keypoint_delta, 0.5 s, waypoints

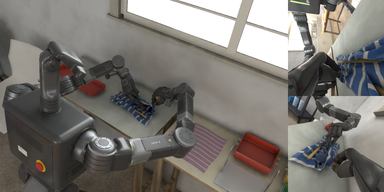R 133 927 1055, -14 97 22, -76 -25 60, 0, tips 17 45 122, 26 58 127, 6 58 128, -10 43 56, -22 42 51. L 23 919 1071, 66 75 -6, 9 0 100, 0, tips 14 -40 125, 24 -48 125, 7 -51 128, -10 -43 56, -22 -41 51. Base. Camera 1757, 4 64 77, 100 -7 0

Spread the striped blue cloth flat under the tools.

R498499493508501500513501505t495527485i492474487m499476486r500499501l500499501 L499500500500499502500499502t507457474i492520489m496525483r500500500l501501501 B500500500
